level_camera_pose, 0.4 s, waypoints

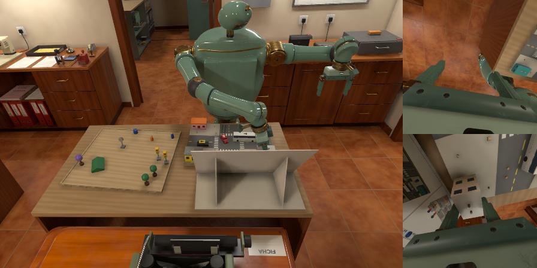R 254 730 825, 31 95 -2, 8 0 100, 51. L 582 570 1029, 0 100 0, -100 0 2, 110. Base. Camera 812, -3 61 79, 100 4 0
R564682456531595498508500600051 L646642507500600500400500502110 B500500500

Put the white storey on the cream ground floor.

R564682456531595498509499600064 B500501500
